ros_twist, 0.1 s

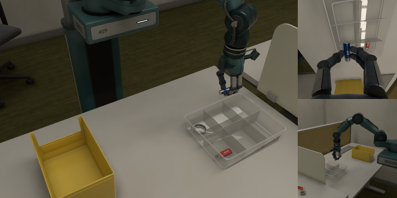R 531 193 162, 0 -1 -100, 100 -7 0, 10, tips 0 -13 121, 10 11 123, -10 11 123. Camera 1018 -356 707, -67 38 -64, 50 87 -1

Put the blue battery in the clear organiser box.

twist: {linear: {x: -0.003, y: 0.024, z: -0.126}, angular: {x: 0.04, y: -0.01, z: 0.20}}
gripper: {position: 0.000}
thumb: {thumb_x: 0.000, thumb_y: 0.000, thumb_z: 0.000}
index: {index_x: 0.000, index_y: 0.000, index_z: 0.000}
middle: {middle_x: 0.000, middle_y: 0.000, middle_z: 0.000}
